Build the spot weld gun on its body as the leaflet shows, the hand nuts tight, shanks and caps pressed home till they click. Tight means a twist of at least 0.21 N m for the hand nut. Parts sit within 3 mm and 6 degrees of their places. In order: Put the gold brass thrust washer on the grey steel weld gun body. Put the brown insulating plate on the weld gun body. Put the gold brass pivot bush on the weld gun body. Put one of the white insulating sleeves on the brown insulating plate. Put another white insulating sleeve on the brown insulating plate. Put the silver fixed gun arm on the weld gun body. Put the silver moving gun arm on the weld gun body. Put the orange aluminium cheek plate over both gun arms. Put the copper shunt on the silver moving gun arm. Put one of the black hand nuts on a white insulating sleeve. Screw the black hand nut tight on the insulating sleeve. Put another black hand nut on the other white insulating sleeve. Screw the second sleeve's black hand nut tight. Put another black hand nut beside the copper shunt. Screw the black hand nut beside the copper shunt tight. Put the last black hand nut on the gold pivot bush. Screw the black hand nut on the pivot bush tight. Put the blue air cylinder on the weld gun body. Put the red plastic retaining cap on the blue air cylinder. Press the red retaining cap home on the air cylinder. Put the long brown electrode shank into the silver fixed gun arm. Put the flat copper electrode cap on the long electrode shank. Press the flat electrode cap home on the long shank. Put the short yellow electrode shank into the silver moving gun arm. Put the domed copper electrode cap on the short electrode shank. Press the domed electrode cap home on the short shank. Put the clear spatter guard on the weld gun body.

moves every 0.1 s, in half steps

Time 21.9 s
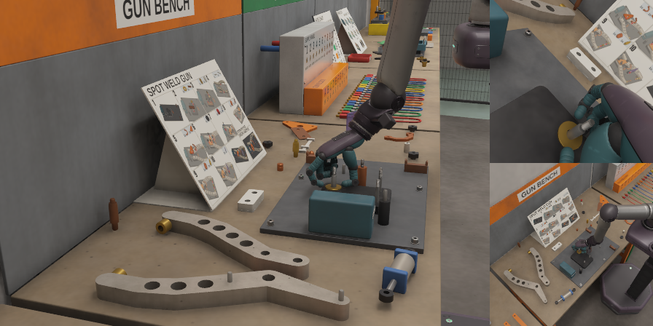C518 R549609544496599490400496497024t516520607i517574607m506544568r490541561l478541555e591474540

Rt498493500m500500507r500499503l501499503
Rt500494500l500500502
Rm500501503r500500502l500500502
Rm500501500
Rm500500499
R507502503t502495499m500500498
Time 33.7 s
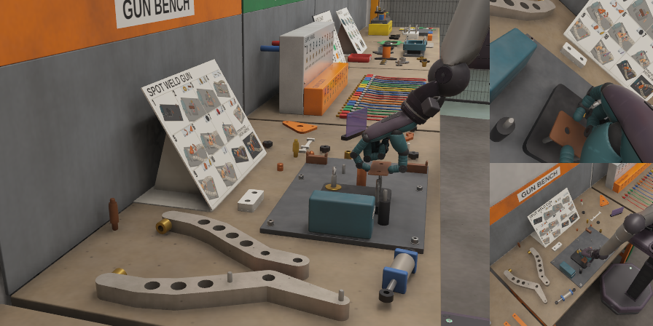C518 R569593524499600502405498531021t517522607i517571608m506544565r490542558l478541552e626460523

hold
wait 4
R500500504
hold
hold
hold
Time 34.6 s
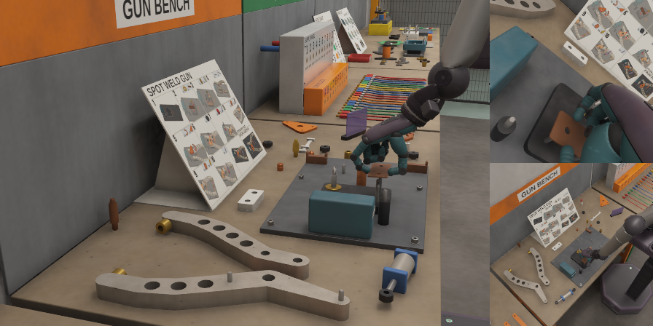C518 R569595524498600502405498532021t517522607i517571608m506544565r490542558l478541552e627460522

R501504503505500502500
R501508503510500502500
R501508503510500502500
R503506503
R501504503
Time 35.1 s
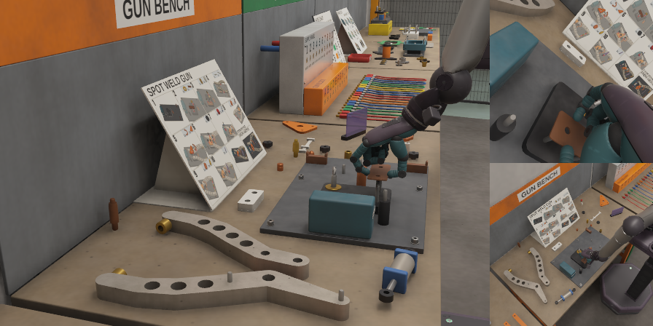C518 R569596525497600507405495532021t517522607i517571608m506544565r490542558l478541552e625462521

R502504501
R502510501
R502514501
R501512503
R501508503
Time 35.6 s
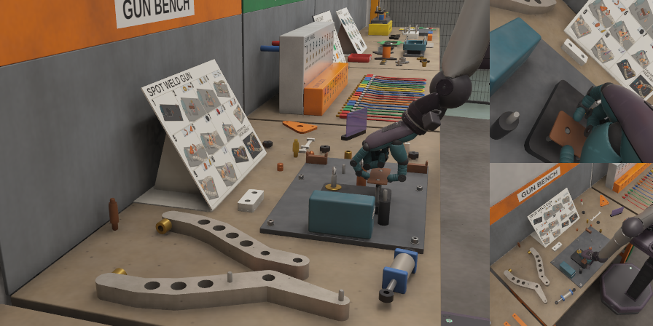C518 R569598525497600507405495532021t517522607i517571608m506544565r490542558l478541552e625464521

hold
hold
hold
R502508501
R502518501502500501500
R502530501
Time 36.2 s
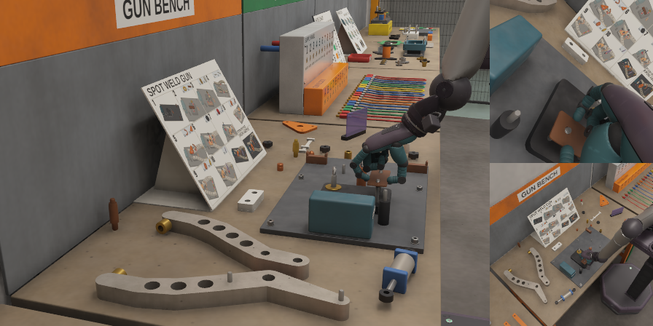C518 R569599525497600507405495532021t517522607i517571608m506544565r490542558l478541552e625466520

R502538501
R501542503e501544483
R501542503e504544482
R501534503
R503526503
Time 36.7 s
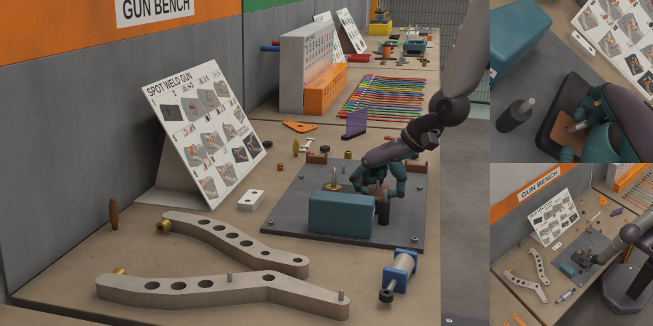C518 R569607525497600508405495532021t517522607i517571608m506544565r490542558l478541552e625473517

hold
hold
hold
hold
Rt500501500i500497499
Rt500499500i500499500
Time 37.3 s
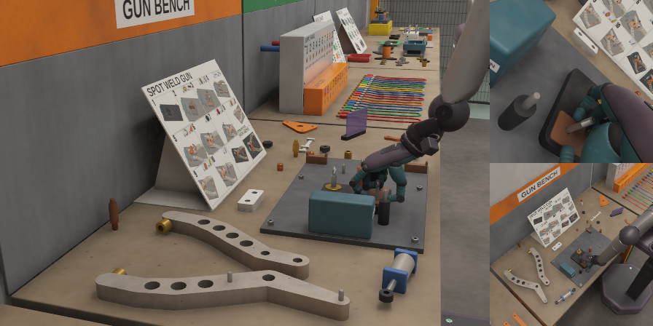C518 R570609525497600508405495532021t517522606i517571608m506544565r490542558l478541552e625475516

Rt500498500i500502500
Rt499496500i500505500
Rt497493502i499508499m500500502r500500502l500500502
Rt498493502m500499506r501498503
Rt499494502i499503499m500500506r500499506l501497503
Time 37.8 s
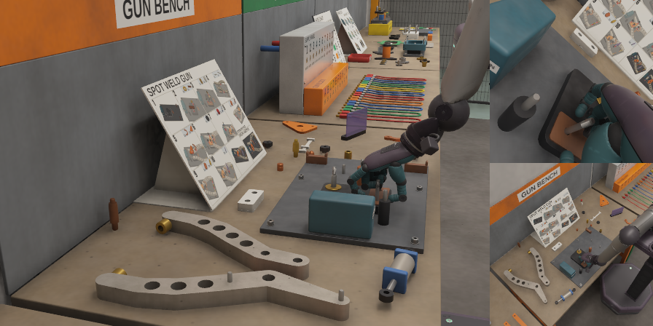C518 R569609525497600508405495532030t515516608i516579608m506543568r490540560l478541554e625475516

Rt500495502m500500506r500499505l501498503
Rm500500504r500500504l501499503
Rt501500499m500500503l500500502
Rt501503498r500500502l500500502
Rl500500502
R501496503
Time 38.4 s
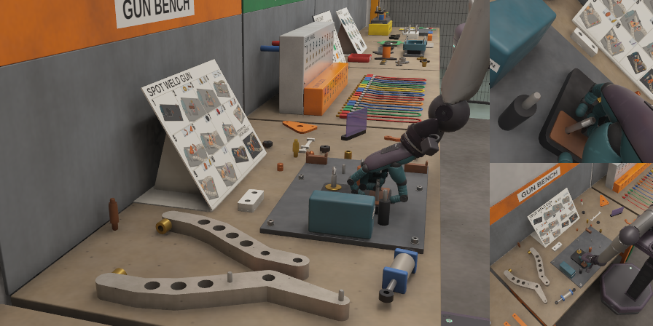C518 R570610525497600508405495532031t516515607i516579607m506544574r490540566l479539558e625475516

R499490502
R500472500
R502448501
R502432501
R501426503
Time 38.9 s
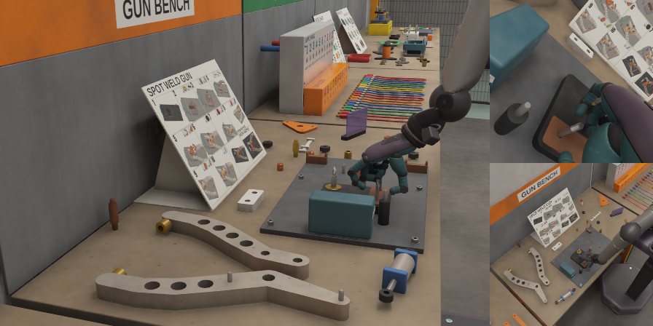C518 R570603524497600508405495532031t516515607i516579607m506544574r490540566l479539559e625469518

R501438503e501442527
R501460503e503464517
hold
hold
hold
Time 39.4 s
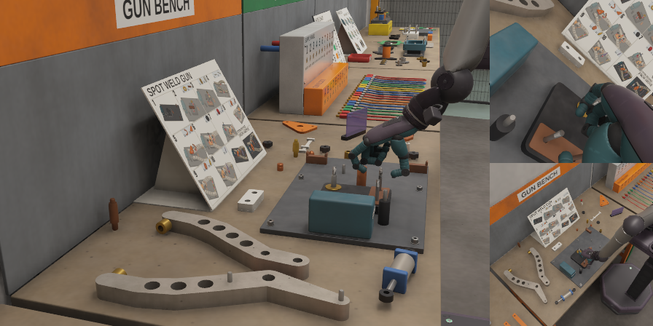C518 R569595525497600508405495532031t516515607i516579607m506544574r490540566l479539559e626461522

R501498503
hold
Rt500500501i500501502m500500501
Rt501496508i501506510m499501512
Rt503487514i502517516m499510532
Rt499478514i505524513m499539546
Rt500478508i507518506m501559537
